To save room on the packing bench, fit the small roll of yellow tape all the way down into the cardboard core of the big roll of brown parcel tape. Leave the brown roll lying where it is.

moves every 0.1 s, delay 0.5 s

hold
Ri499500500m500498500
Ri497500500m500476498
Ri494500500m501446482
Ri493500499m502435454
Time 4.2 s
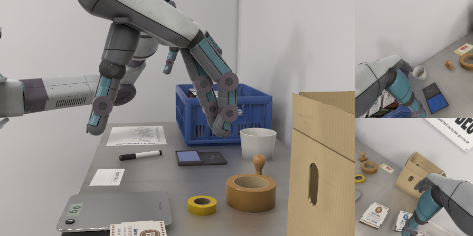C511 R493524361500600500600500507119t521487652i530630654m506630655e367508319 L511522532499600500400499492119t521513652i530370654m506370654e446542606

Rm502454449
Rm502481465
hold
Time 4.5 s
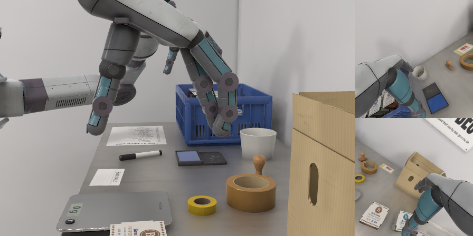C511 R493524361500600501600500507119t521487652i530630654m506630654e367508319 L511522532499600500400499492119t521513652i530370654m506370654e446542606

Rm500498492
Ri499499500m500500494
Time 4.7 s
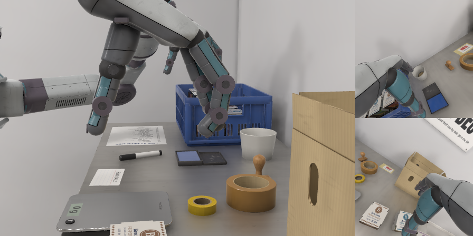C511 R493524361500600501600500507114t521486652i528629653m506613653e367508319 L511522532499600500400499492119t521513652i530370654m506370654e446542606

R501501504t500503501i499496501m500500496
R502504510t500507501i500494500
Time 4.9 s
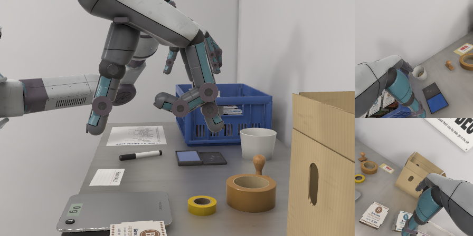C511 R493523361500600501600500507086t521486652i522626654m507559611e367508319 L511522532499600500400499492119t521513652i530370654m506370654e446542606

R504506517500499500500t500510501i500493499
R505509523500498500500t500510500i500492499
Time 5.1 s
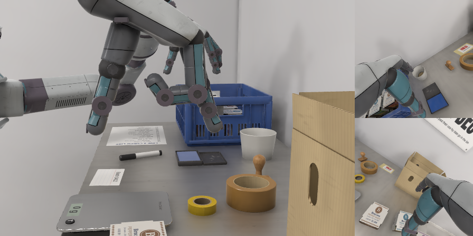C511 R493523361500600501600500507083t521486652i522626654m508555599e367508319 L511522532499600500400499492119t521513652i530370654m506370654e446542606

R506511528500498500500t500510500i500492499
R507512533500497499500t500510500i500491500
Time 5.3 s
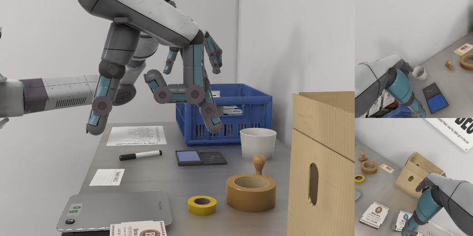C511 R493524361500600501600500507082t521486652i522624654m508554594e367508319 L511522532499600500400499492119t521513652i530370654m506370654e446542606

R508513534501497499500t500511500i500490500
R508513535501497499500t500511500i500490500
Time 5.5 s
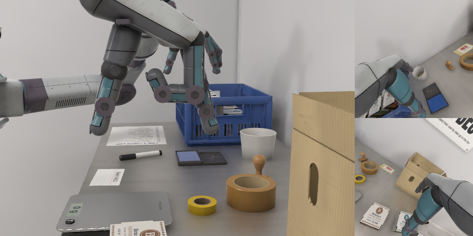C511 R493524362500600501600500507079t521488652i521620655m508554593e367507320 L511522532499600500400499492119t521513652i530370654m506370654e446542606

R508513534501496499500t500511500i500489500
R508512534501495499500t500511500i501489500
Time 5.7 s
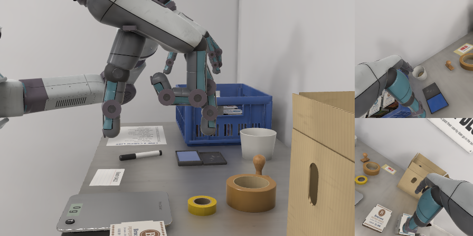C511 R494525366499600500600501508069t522495653i521615655m508554593e368504321 L511522532499600500400499492119t521513652i530370654m506370654e446542606

R508513534501496499500t500510500i501489500
R508513535501496499500t500510500i501489500
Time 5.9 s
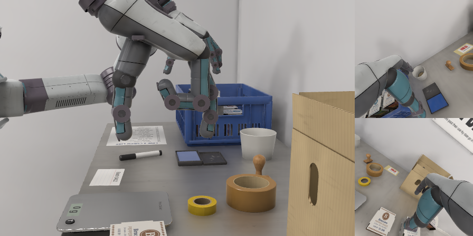C511 R496529374500600500599500511057t522503653i521608654m508554593e370501322 L511522532499600500400499492119t521513652i530370654m506370654e446542606

R507513535501495499500t500509500i501489500
R507514534501495498500t500510500i501489500
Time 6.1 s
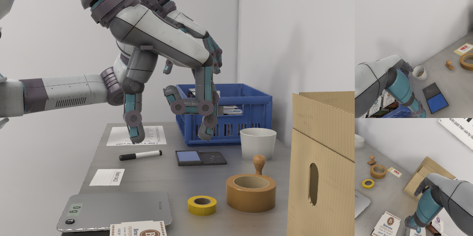C511 R498532382500600500599500513047t522510653i521601654m508554593e373497324 L511522532499600500400499492119t521513652i530370654m506370654e446542606

R508515533501496498500t500510500i501489500
R508516532501496499500t500510500i501493500
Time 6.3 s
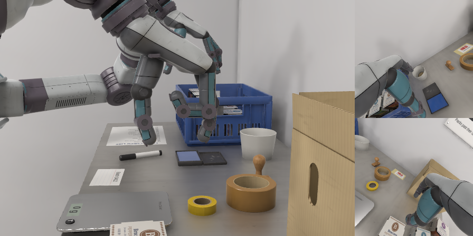C511 R500534389500600500599500516037t522517653i522594655m508554593e376493326 L511522532499600500400499492119t521513652i530370654m506370654e446542606

R507516532501496499500t500511500i501496500
R507518532501496499500t500501500i500499500
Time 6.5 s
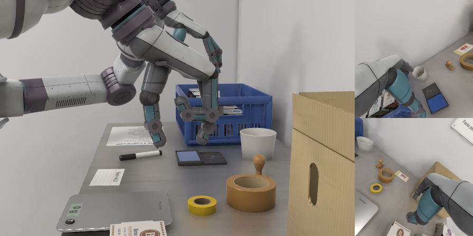C511 R501537397500600500598500519027t522523653i523588655m508554593e379489329 L511522532499600500400499492119t521513652i530370654m506370654e446542606

R507519532501496499500t500506498i501490498m500500498
R507520531501497499500t500501500i500499500m500500501
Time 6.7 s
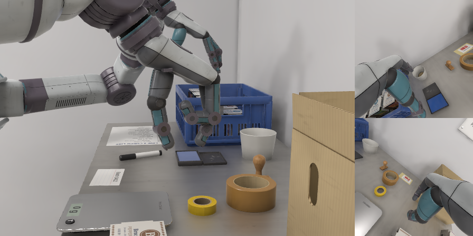C511 R503539403501600500598499522020t521527653i523582655m508554593e383486332 L511522532499600500400499492119t521513652i530370654m506370654e446542606

R507522529501498499500t500504500i500500501m500500501
R506524527501498499500
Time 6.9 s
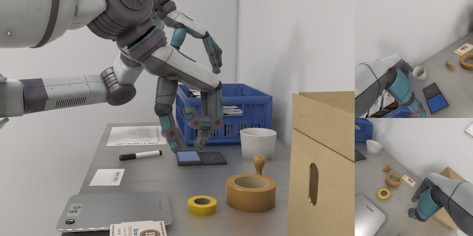C511 R505544412501600501597498526008t522535653i524574655m508554593e387483335 L511521532499600500400499492119t521513652i530370654m506370654e446542606

R506526526t500504500i500497500
R506527525t500504500i501494500
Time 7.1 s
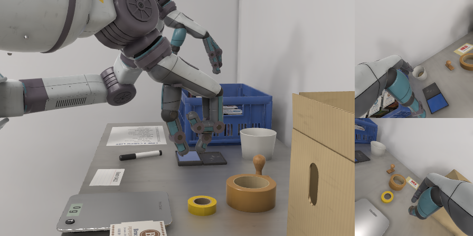C511 R506547419502600501596498529003t522540653i524573655m508554593e392480338 L511522532499600500400499492119t521513652i530370654m506370654e446542606

R505526521t500504500i501494500
R504524517501499499500t500504500
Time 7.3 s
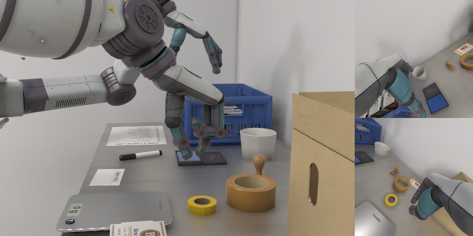C511 R508552426502600501595498531000t522542652i525568654m508554592e396478342 L511522532499600500400499492119t521513652i530370654m506370654e446542606

R503520512t499504500
R502515507500500500500t500504500e511506503
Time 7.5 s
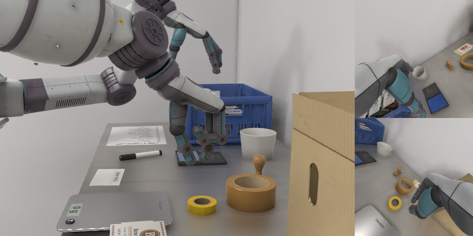C511 R509556430502600501595497532000t522543653i524571655m508554593e401476346 L511522532499600500400499492119t521513652i530370654m506370654e446542606

R501509504t500506498i501493498m500500499e507507499
Rt501512495i502486495m500500496
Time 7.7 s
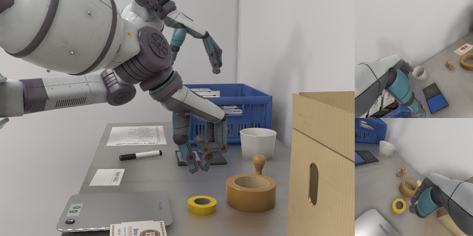C511 R510562436502600502595497532000t522545653i524569655m508554593e407474350 L511522532499600500400499492119t521513652i530370654m506370654e446542606

Rt502518493i503480492
Rt504529487i506470485m500500496
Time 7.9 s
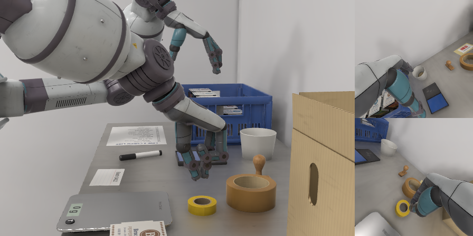C511 R512569441503600502594497533000t522547653i525566655m508554593e411474353 L511522532499600500400499492119t521513652i530370654m506370654e446542606

Ri506471486m500500496
R500503500m500500496
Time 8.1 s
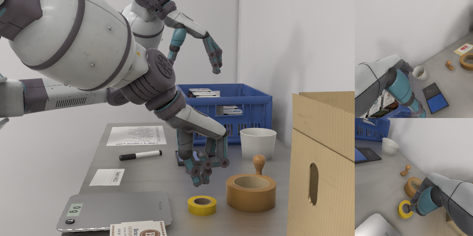C511 R512572443503600502594497533000t521549654i525566655m508554593e414475355 L511522532499600500400499492119t521513652i530370654m506370654e446542606

R500508500m500500496
R500512501m500500496
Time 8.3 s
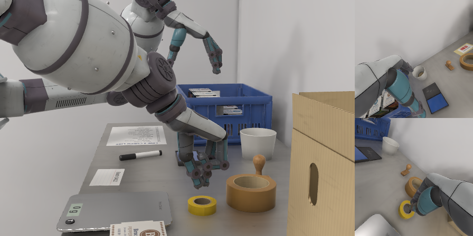C511 R512573443503600502594497533000t521549653i525565655m508554593e414476354 L511522532499600500400499492119t521513652i530370654m506370654e446542606

R500514501m500500496
R500516500500497500500m500500496
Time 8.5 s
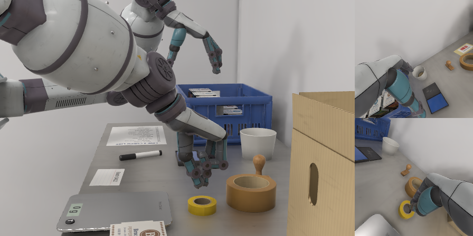C511 R512573443503600502594497533000t521550653i525563655m508554589e414476354 L511521532499600500400499492119t521513652i530370654m506370654e446542606

R500516500500492500500m500501497
R500514500500489499500
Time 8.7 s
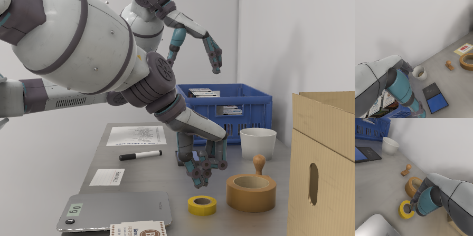C511 R512573443503600502594497533000t521550652i525563655m508554587e414476354 L511522532499600500400499492119t521513652i530370654m506370654e446542606

R500512500500486499500m500501499
R501510499500487500500
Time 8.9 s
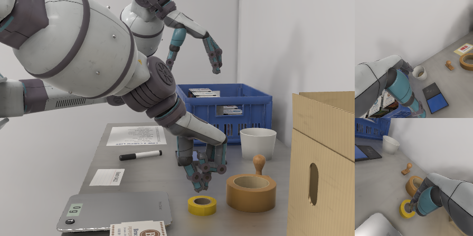C511 R512576443503600502594497533000t521550652i525563655m508554584e415476355 L511522532499600500400499492119t521513652i530370654m506370654e446542606

R501508499500490500500
R500508499500494500500
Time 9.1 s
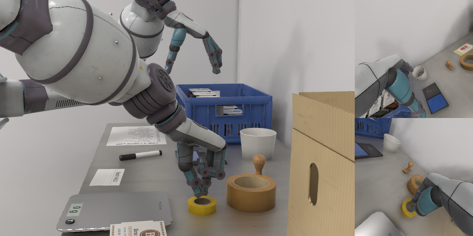C511 R512579444503600502594497535000t521550652i525563655m508554581e417478355 L511522532499600500400499492119t521513652i530370654m506370654e446542606

R500507499500497500500
R501507499
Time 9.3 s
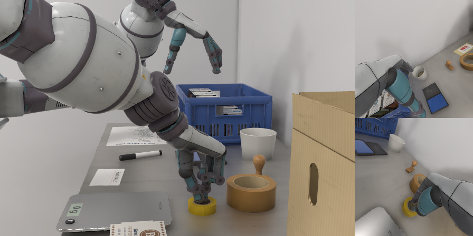C511 R512582444503600502591497542000t521550652i525563655m508555579e418480353 L511522532499600500400499492119t521513652i530370654m506370654e446542606

hold
hold
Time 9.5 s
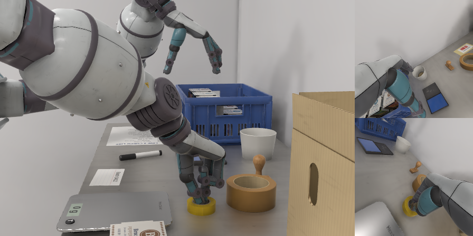C511 R512584444503600502586496551000t521551652i525563655m508556579e418482352 L511521532499600500400499492119t521513652i530370654m506370654e446542606

Rt503521492i504478490m500500499
Rt503515495i503484494
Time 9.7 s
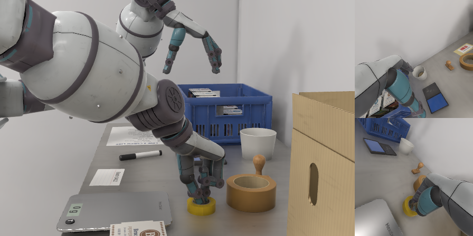C511 R512584444503600502583496556000t521551652i525563655m508556579e418484351 L511521532499600500400499492119t521513652i530370654m506370654e446542606

Rt502511497i502488496
R500505499t501507498i501491497
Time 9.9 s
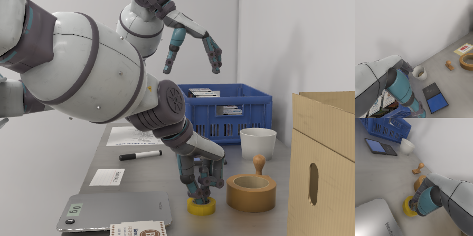C511 R512584444504600502582496557000t521551652i525563655m508556579e419484351 L511521532499600500400499492119t521513652i530370654m506370654e446542606

R500501500t501502500i500497499m500500502
R500496499t501500500i500499500m500499506
R500486499m500499508
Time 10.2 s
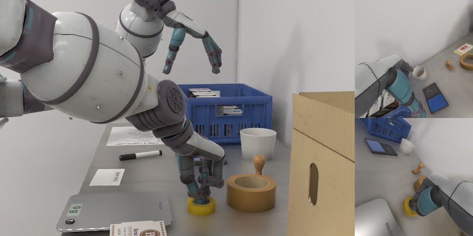C511 R512584444504600502582496557000t521551652i526563655m508556578e419484351 L511521532499600500400499492119t521513652i530370654m506370654e446542606

R500476500m500499508
R501467501t500502500i500497499m500500504
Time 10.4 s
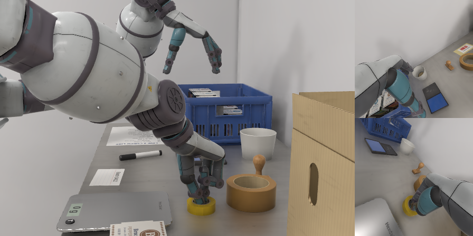C511 R512584444503600501582496557000t521551652i526563655m508556578e419484351 L511521532499600500400499492119t521513652i530370654m506370654e446542606

R503461501m500500501
R513467504m500500499
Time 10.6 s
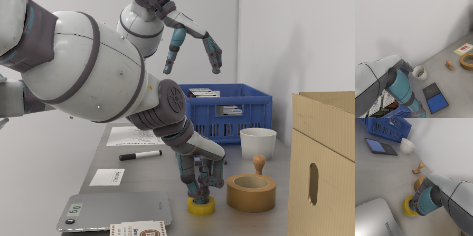C511 R512584444503600501582497557000t521550653i526563655m508556579e418484351 L511522532499600500400499492119t521513652i530370654m506370654e446542606

R527480509500500501500
R538493513i500497499
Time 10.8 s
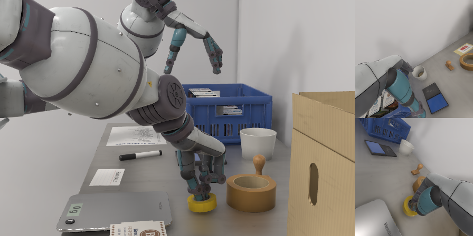C511 R512580443503600502582496557000t522551653i525564655m508554585e417483350 L511522532499600500400499492119t521513652i530370654m506370654e446542606

R542502514t500501499
R538505513
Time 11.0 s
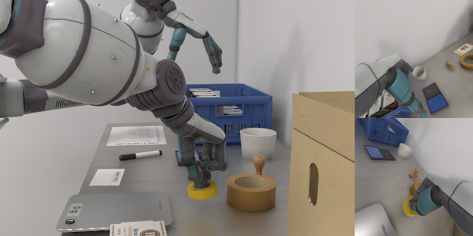C511 R513572444504600502582496556000t521551653i525564655m508554588e415482350 L511521532499600500400499492119t521513652i530370654m506370654e446542606

R531505511
R524503508
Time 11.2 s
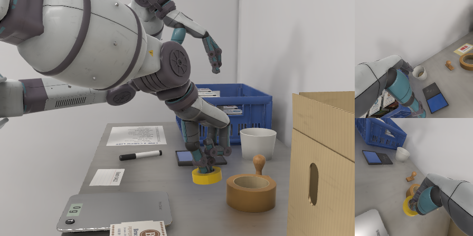C511 R516566445503600502582496557000t521551653i525564655m508554587e415481350 L511521532499600500400499492119t521513652i530370654m506370654e446542606

R518502505m500500501e514513504
R511502504e509513499
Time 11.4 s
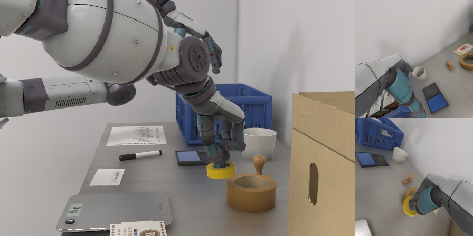C511 R525565447502600502582497557000t521551653i525565655m508554587e420481355 L511522532499600500400499492119t521513652i530370654m506370654e446542606

R505502501e504507499
R501500500
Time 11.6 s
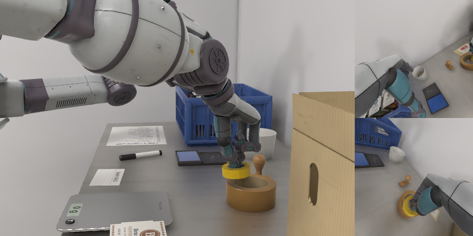C511 R533566450502600502582498557000t521551652i525564655m508554587e427482360 L512522532499600500400499492119t521513652i530370654m506370654e446542606

hold
hold
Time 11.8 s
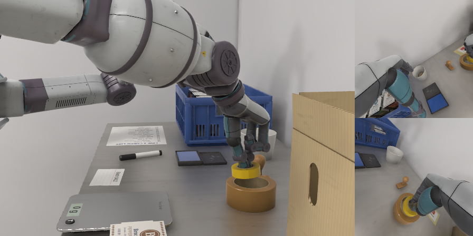C511 R538567452502600502582497557000t521551652i525564655m508554587e431484363 L511521532499600500400499492119t521513652i530370654m506370654e446542606

R501503500
R503508501
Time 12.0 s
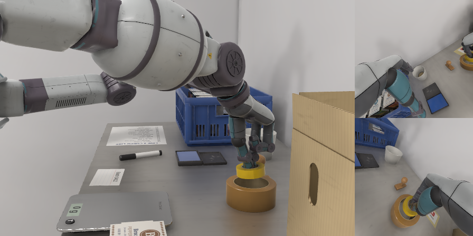C511 R540567452502600502582497557000t521551652i525564655m508554588e434487363 L511522532499600500400499492119t521513652i530370654m506370654e446542606

R503513501
R502516501
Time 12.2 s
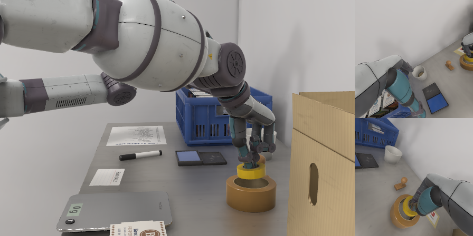C511 R540567452502600502582497556000t521551652i525564655m508554588e434487363 L511522532499600500400499492119t521513652i530370654m506370654e446542606

R501519501
R500521500
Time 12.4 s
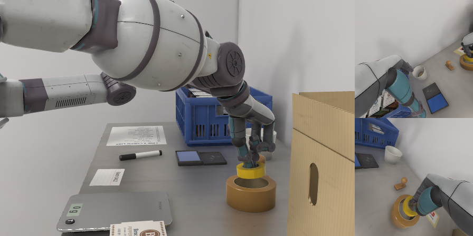C511 R540567452503600502582497556000t521551652i525564655m508554588e434487363 L511521532499600500400499492119t521513652i530370654m506370654e446542606

R500521499
R500519500e504509498
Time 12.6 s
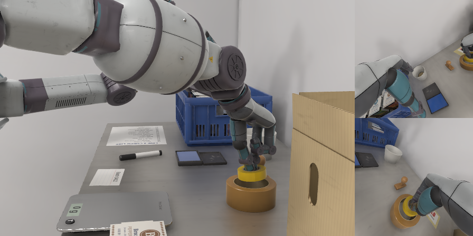C511 R541569452503600502582497556000t521551652i525564655m508554588e435488363 L511522532499600500400499492119t521513652i530370654m506370654e446542606

R500515501e504512496
R499512500e503513494
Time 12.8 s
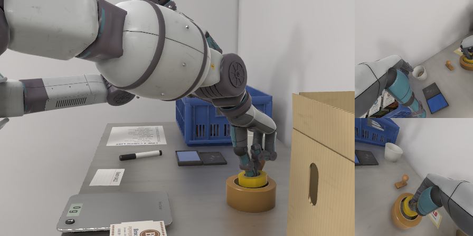C511 R541572452503600502582497556000t521551652i525564655m508554588e436489364 L511522532499600500400499492119t521513652i530370654m506370654e446542606

R500507499
Ri500498499
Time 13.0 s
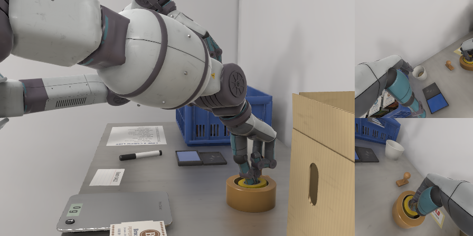C511 R541578452503600502583497556000t521551652i525564655m508554588e437490364 L511522532499600500400499492119t521513652i530370654m506370654e446542606

hold
Rt501500500
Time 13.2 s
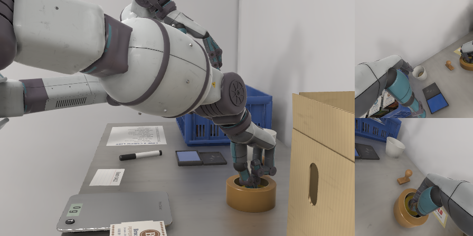C511 R541581452503600502582497556000t521551652i525564655m508554588e438492364 L511522532499600500400499492119t521513652i530370654m506370654e446542606

hold
R500502500t501497501i500501501
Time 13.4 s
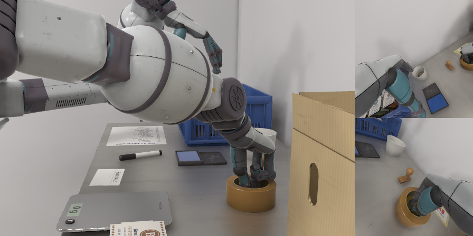C511 R541583453503600502583497556000t521551652i525564655m508554588e439495363 L511522532499600500400499492119t521513652i530370654m506370654e446542606

R500500500t500488502i498511502m500500503
Rt501479502i497524502m500500505
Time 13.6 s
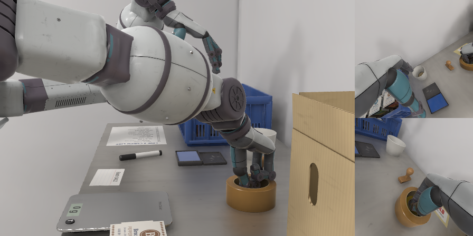C511 R541583453503600502582497556000t521551652i525565655m508554588e439495363 L511521532499600500400499492119t521513652i530370654m506370654e446542606

R500499500i497525500
Rt500473502i497527500
Rt499467503i496531501
Rt499462503i496534502
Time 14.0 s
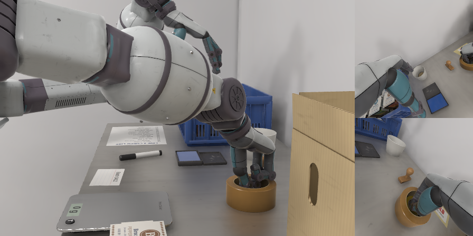C511 R541584453503600502582497556000t521551652i525565655m508554588e439495363 L511522532499600500400499492119t521513652i530370654m506370654e446542606

R501501499t499458504i495538503
Rt498455504i494542504
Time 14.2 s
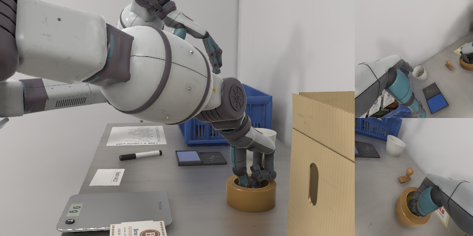C511 R541583453503600502582497556000t522551651i525565654m508554591e439495362 L511522532499600500400499492119t521513652i530370654m506370654e446542606

R500503499t497449505i493547505
Rt497445504i493551504
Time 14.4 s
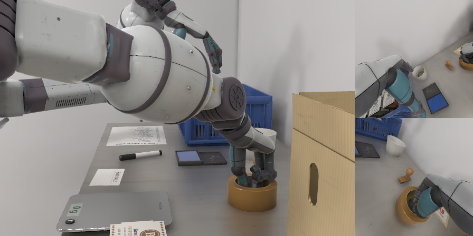C511 R541583453503600502582497556000t523551649i525568651m508554593e439495362 L511522532499600500400499492119t521513652i530370654m506370654e446542606

Rt496448505i493547506
R499506498t496472507i496523507
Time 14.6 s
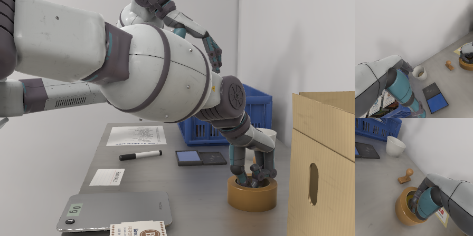C511 R541582453503600502582497556000t523550648i525568649m508554593e438495362 L511521532499600500400499492119t521513652i530370654m506370654e446542606

Rt497482506i498513506
R500506498t497486506i498509506
